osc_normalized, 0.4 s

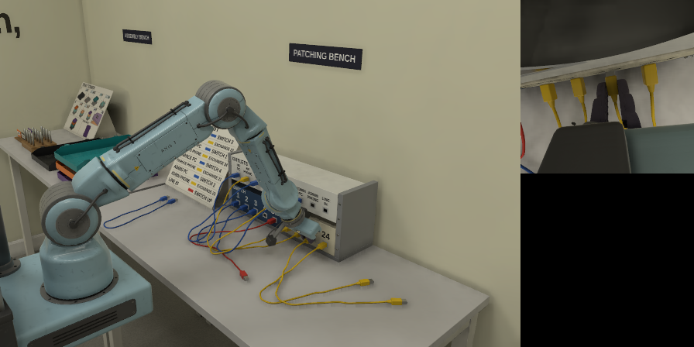R 688 -111 799, 56 -1 -83, -1 -100 0, 14. Base. Camera -250 -969 1446, 62 71 -33, 75 -66 0

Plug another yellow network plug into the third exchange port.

[0.055, 0.006, -0.001, 0.000, 0.000, 0.000, 0.78, 0.000, 0.000, 0.000]
